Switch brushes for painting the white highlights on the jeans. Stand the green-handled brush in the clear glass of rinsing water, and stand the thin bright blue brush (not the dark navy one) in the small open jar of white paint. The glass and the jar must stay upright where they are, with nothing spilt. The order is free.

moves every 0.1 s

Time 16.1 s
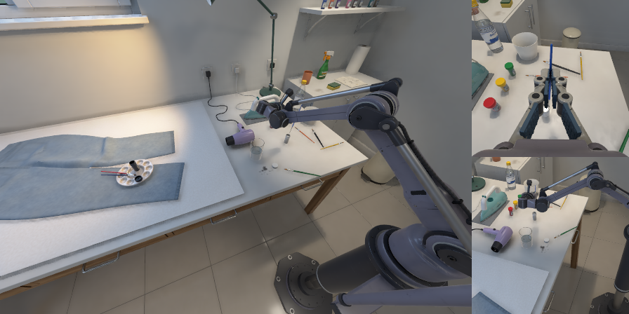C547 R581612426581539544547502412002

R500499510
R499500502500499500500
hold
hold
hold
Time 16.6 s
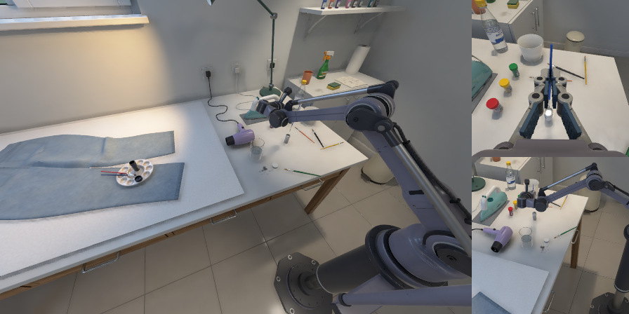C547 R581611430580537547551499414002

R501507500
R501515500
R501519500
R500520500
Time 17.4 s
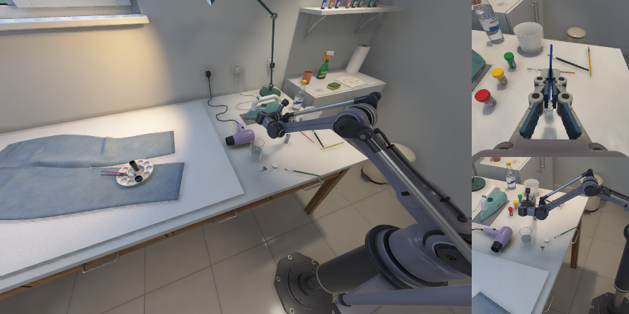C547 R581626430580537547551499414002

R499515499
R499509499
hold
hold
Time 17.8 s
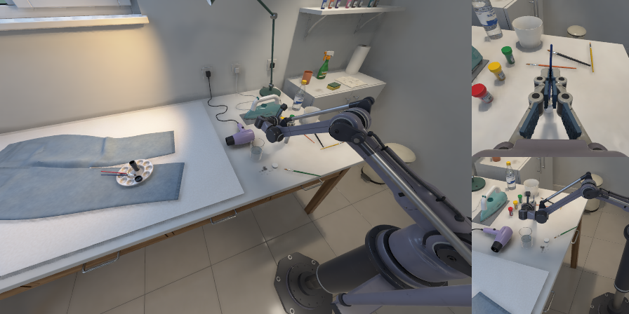C547 R581630430580537547551499414002

R500500500
hold
hold
hold
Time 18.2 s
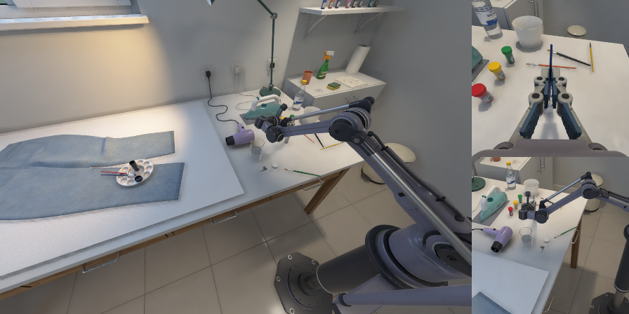C547 R581630430580537547551499414002

R500500500500500500540
R500500500500500500540
R500500500500500500540
R500500500500500500532
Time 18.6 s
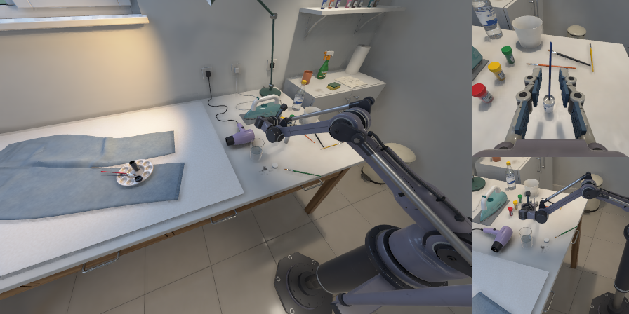C547 R581630430580537547551499414041

hold
hold
hold
R496495496500501501500
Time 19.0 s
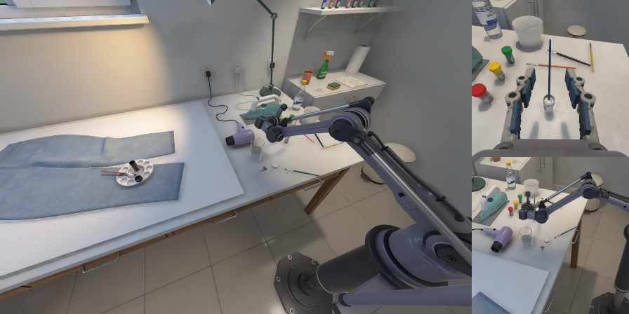C547 R581630430580537547551499414048

R490488489500502503500
R488487483499504507500
R492490478498507512500
R498495475498509516500
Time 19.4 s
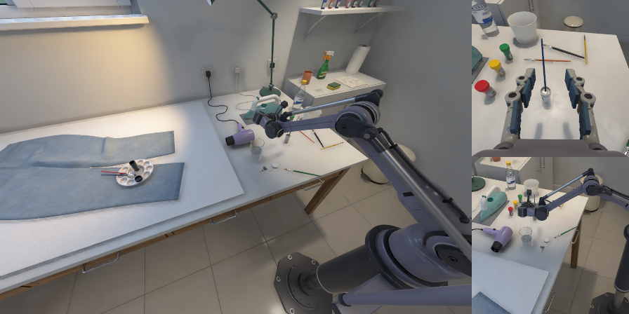C547 R577626423578546542546503411048

R503499473498510517500
R509504471497510517500
R513508468497509516500
R517509465497509516500
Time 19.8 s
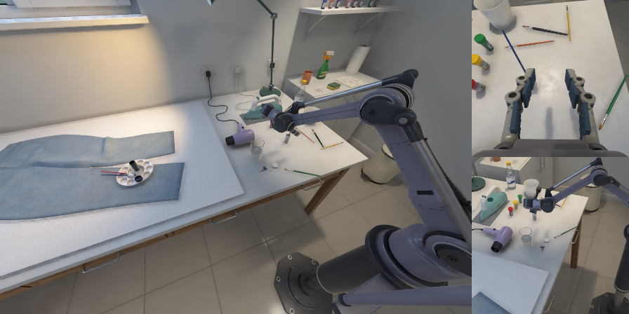C547 R579626412571564531533509406048

R520509463498510517500
R522510463498510517500
R521511464497510517500
R521512465497510516500
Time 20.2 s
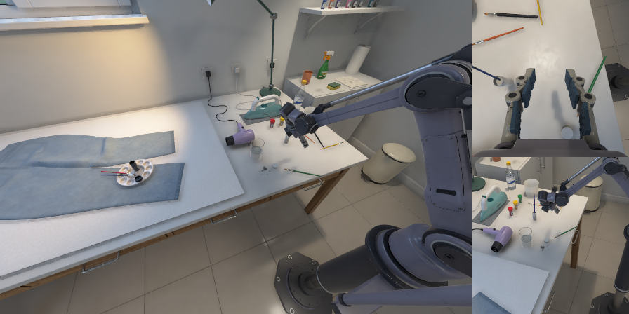C547 R589631394554582518515512402048

R520513466497510516500
R518514467497510516500
R516515469497509517500
R514516471497509517500
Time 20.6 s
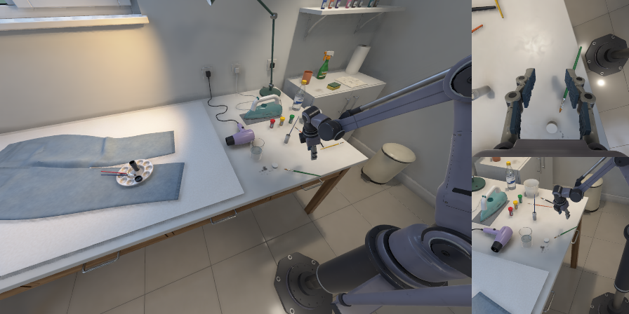C547 R596638380534594509498510401048

R512515474497510516500
R509515479498510516500
R507515483498509516500
R505513488498508514500
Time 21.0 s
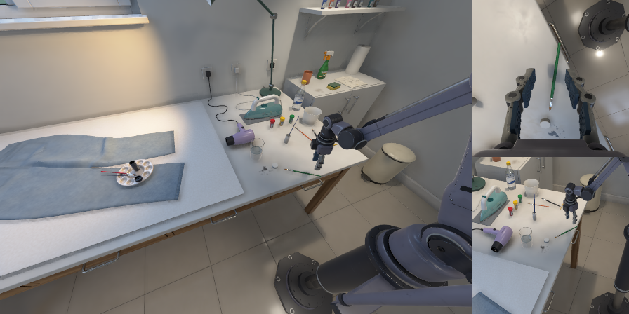C547 R600644371514599503483506402048

R503510494498507511500
R501507498498504507500
hold
hold
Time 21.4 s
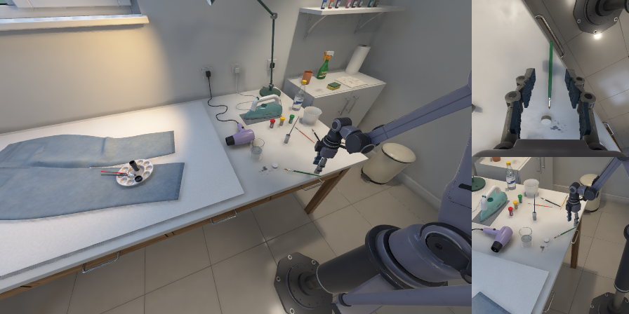C547 R601647369500600500475500403048

hold
hold
R500512499500501500488
R500523499500501500475
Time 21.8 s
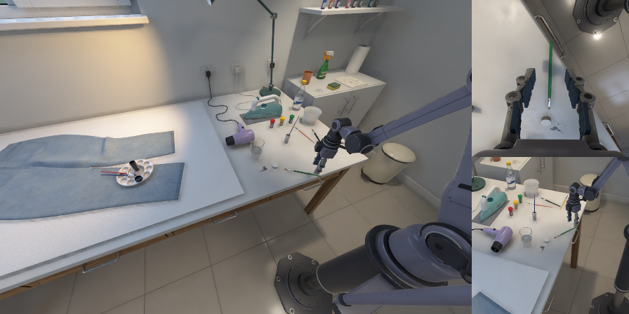C547 R601649369500600500475500403042

R500525501
R501521501
R501516500
R500511499
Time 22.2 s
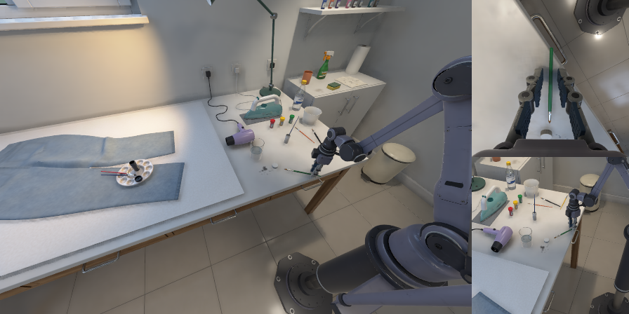C547 R601659369500600500474500403023

R500507500
hold
R501501501
R501501501500500500478
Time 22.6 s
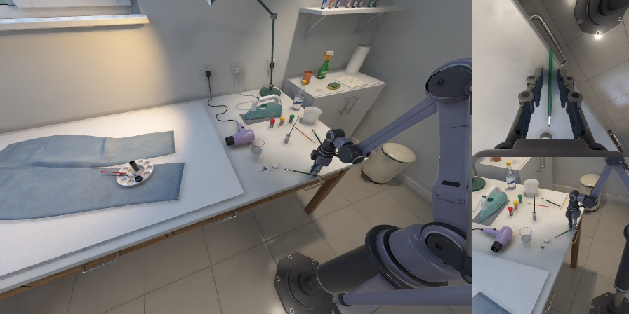C547 R601660369500600500474500403023

hold
hold
hold
hold
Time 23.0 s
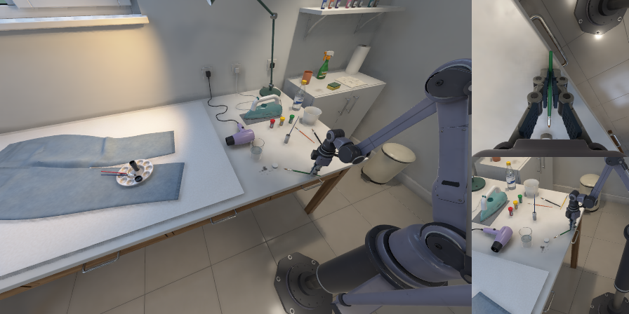C547 R602660369500600500474500403005

hold
R500494500
R500483500
R500471499
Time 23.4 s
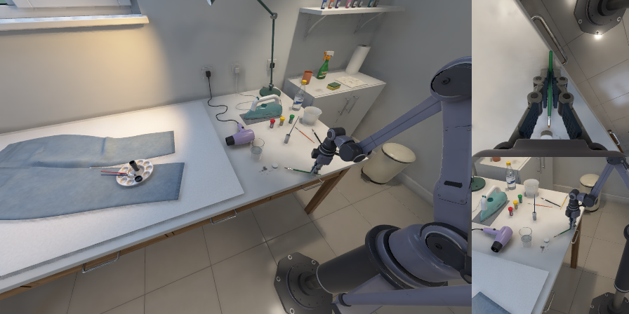C547 R602657369500600500474500403005

R500463499
R501469500
R501484500
hold
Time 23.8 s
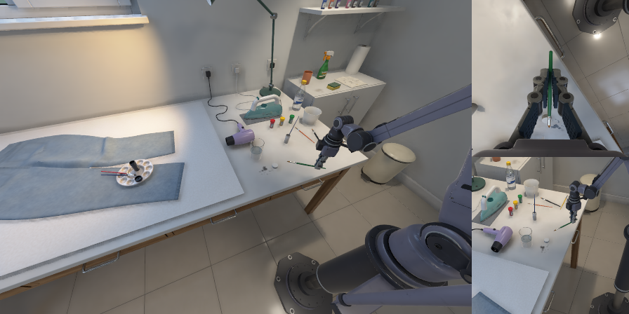C547 R602645369500600500474500403005

hold
hold
hold
hold
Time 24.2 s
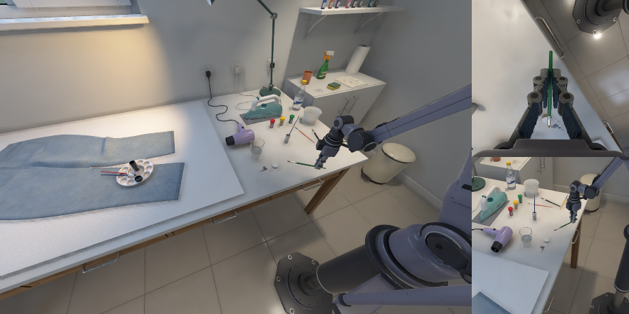C547 R602645369500600500474500403005

hold
R499499501
R493495505501498496500
R486489509502495492500
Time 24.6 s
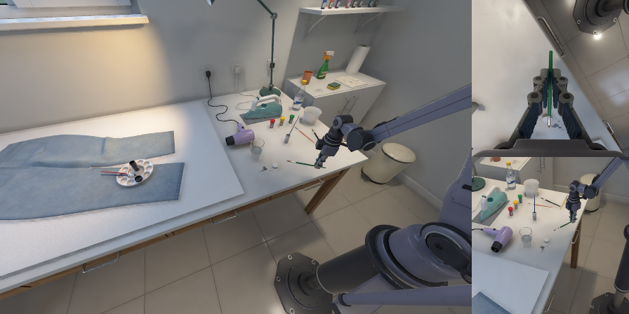C547 R601644370502600500475501403005

R480482512503492488500
R478477514503491486500
R476475515504490486500
R475474515504490486500
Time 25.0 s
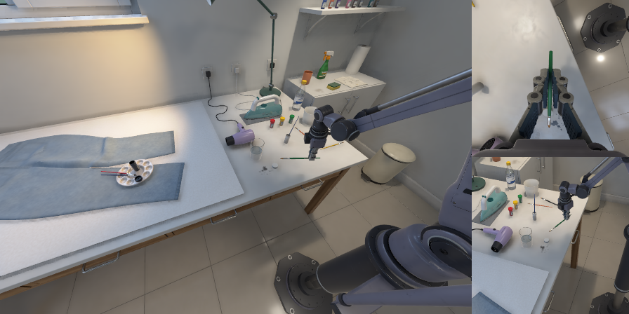C547 R592635376521598506489509401005

R475474515504490485500
R475474516504490485500
R475473516503490485500
R474471514503490485500
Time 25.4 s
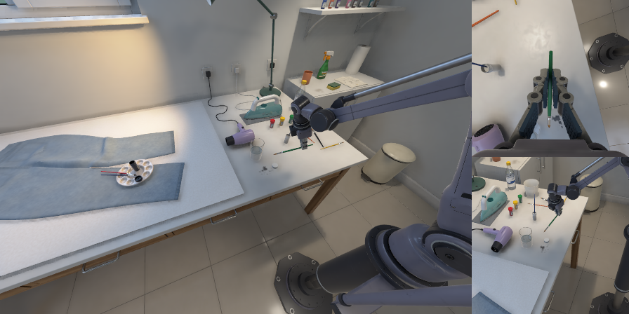C547 R581623382540590515507514401005

R473472514504490485500
R474473515504490485500
R474473516504490485500
R475473515503490485500
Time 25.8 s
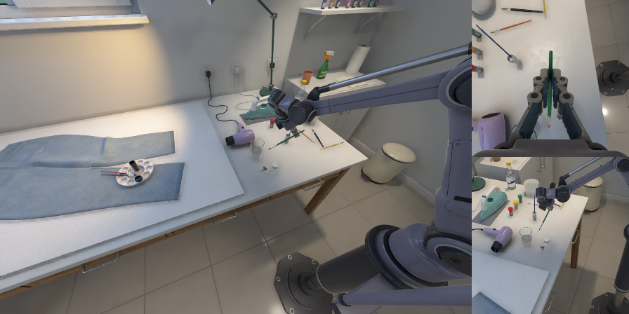C547 R569611389556578527524516404005

R475475515503489484500
R475478515504489484500
R474480515504490485500
R475482516504490485500
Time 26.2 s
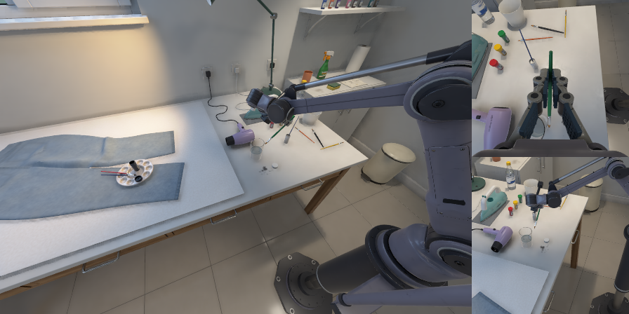C547 R558601395567562540542513410005

R475485516504490485500
R475488516503490485500
R475492516503490485500
R474496515504490485500
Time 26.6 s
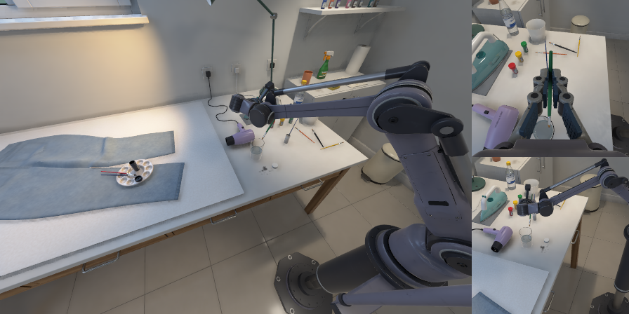C547 R548596402572544553557505418005

R478500513503491488500
R484503510502493491500
R492503506501496495500
R497501502
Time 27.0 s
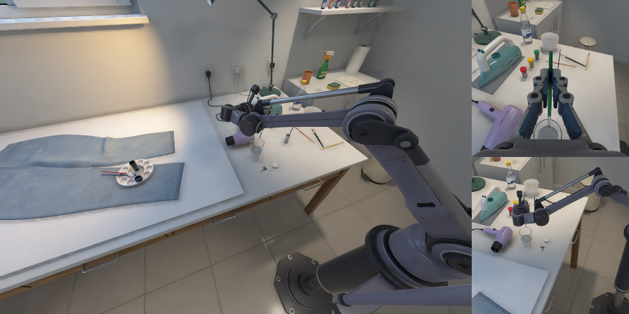C547 R540596406572532561565499424005

hold
hold
hold
hold
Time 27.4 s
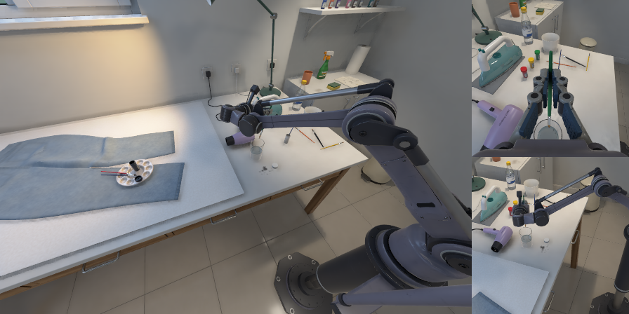C547 R540596406572532562565499424005

hold
R501511501
R501523501
R497534498
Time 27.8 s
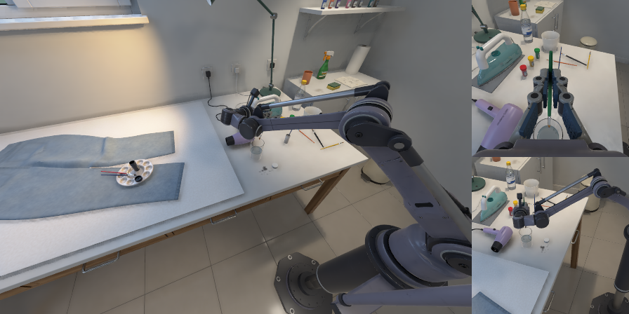C547 R541601407572532562565499424005

R493541494
R490544492
R490543493500500500500
R493535494
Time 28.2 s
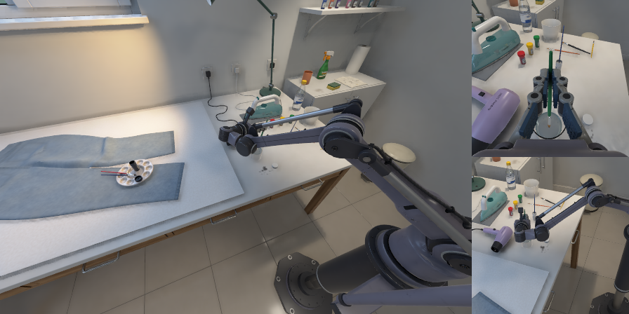C547 R538617404572532562565499424005

R495526495
R497517496
R498509498
hold
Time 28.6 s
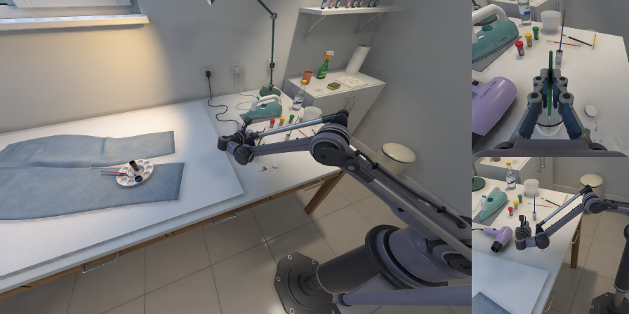C547 R536627402572532562565499424005

R500501500
hold
hold
hold
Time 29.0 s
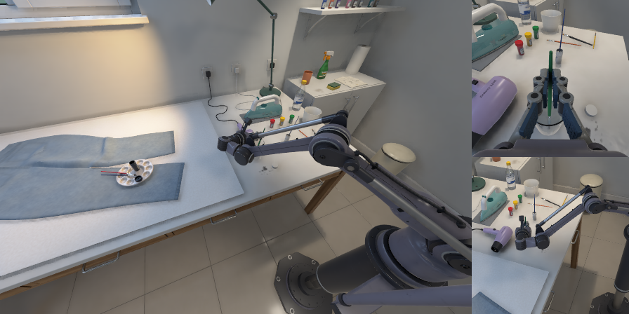C547 R536627402572532562565499424005

hold
R500500500500500500540
R500500500500500500540
R500500500500500500540
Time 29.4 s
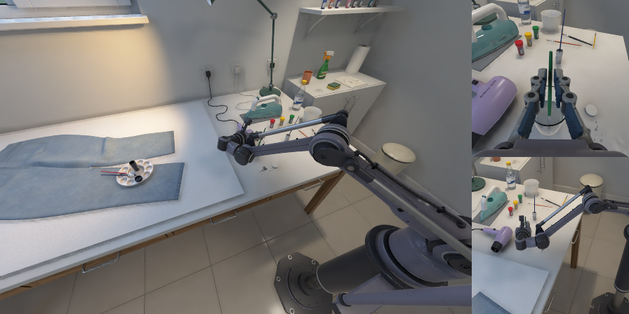C547 R536627402572532562565499424021

R500500500500500500527
hold
hold
R499499500
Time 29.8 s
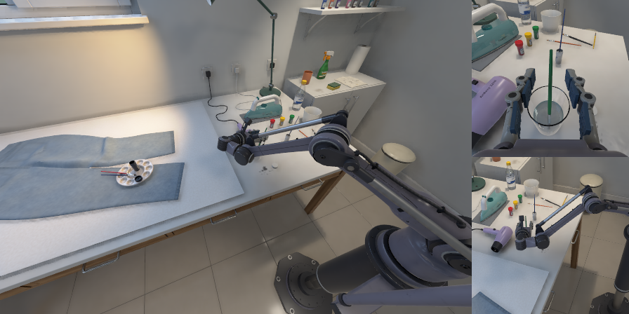C547 R536627402572532562565499424048

R495493496
R489486490500500500529
R481477484
R476470479500500500540
